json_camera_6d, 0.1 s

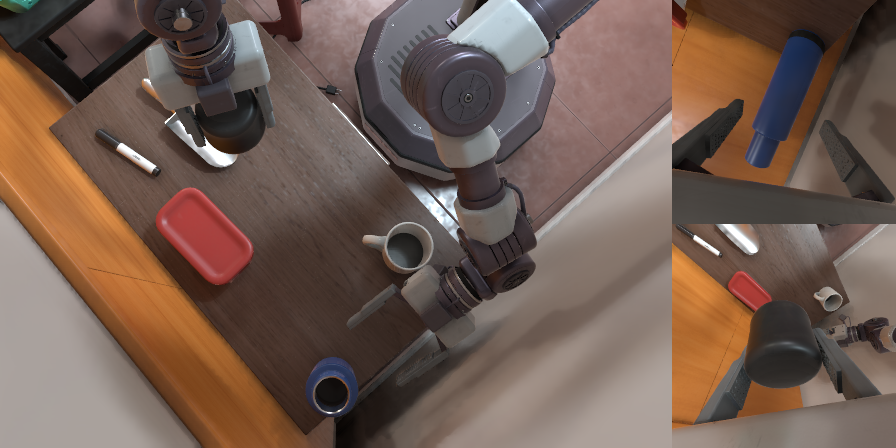R -117 -111 768, 8 40 91, 96 -28 4, 71. L 66 188 1008, -73 61 30, 65 76 5, 104. Camera 1178, 0 -15 -99
{"right": {"position": [-0.117, -0.111, 0.768], "rotation": [-0.266, -0.873, 0.408, 0.961, -0.275, 0.036], "gripper": 0.071}, "left": {"position": [0.066, 0.188, 1.008], "rotation": [0.191, -0.233, 0.954, 0.651, 0.757, 0.054], "gripper": 0.104}}

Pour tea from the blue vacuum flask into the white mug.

{"right": {"position": [-0.117, -0.112, 0.768], "rotation": [-0.265, -0.874, 0.407, 0.961, -0.274, 0.037], "gripper": 0.062}, "left": {"position": [0.061, 0.196, 1.014], "rotation": [0.263, -0.092, 0.960, 0.617, 0.781, -0.094], "gripper": 0.104}}
